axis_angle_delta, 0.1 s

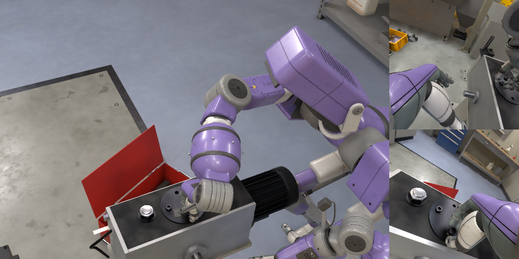R 611 -2 646, 1 0 -100, -16 -99 0, 20, tips 15 29 124, 24 65 125, 6 64 125, -10 40 66. L 489 177 676, 7 -74 -67, -91 -33 27, 96, tips 15 12 123, 21 -106 124, 4 -106 125, -13 -107 122. Camera 959 648 1690, -33 -62 -71, -90 43 4

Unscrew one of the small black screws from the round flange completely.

right position: 0.0 -0.1 -0.1; rotation: 0.00 0.00 1.00 1.5; gripper: 1.2; thumb: 0.0 0.4 0.0; index: 0.0 -0.4 0.0; middle: 0.0 -0.4 0.0; ring: 0.0 0.0 -0.1
left position: 0.0 0.0 0.0; rotation: 0.14 -0.99 0.06 0.1
